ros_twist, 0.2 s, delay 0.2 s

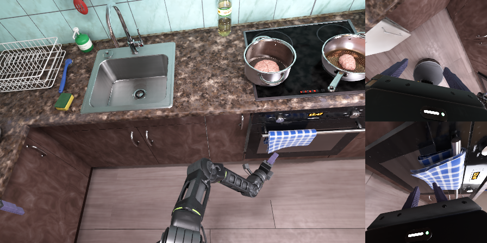R 95 -815 598, 7 -94 -34, 3 -34 94, 41. L 518 165 1101, 0 0 -100, 0 -100 0, 110. Camera -45 -251 1826, 46 -28 -84, -69 -71 -15

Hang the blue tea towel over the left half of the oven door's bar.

right_twist: {linear: {x: -0.051, y: 0.143, z: 0.015}, angular: {x: 0.00, y: 0.00, z: 0.00}}
right_gripper: {position: 0.060}
left_twist: {linear: {x: 0.000, y: 0.000, z: 0.000}, angular: {x: 0.00, y: 0.00, z: 0.00}}
left_gripper: {position: 0.110}
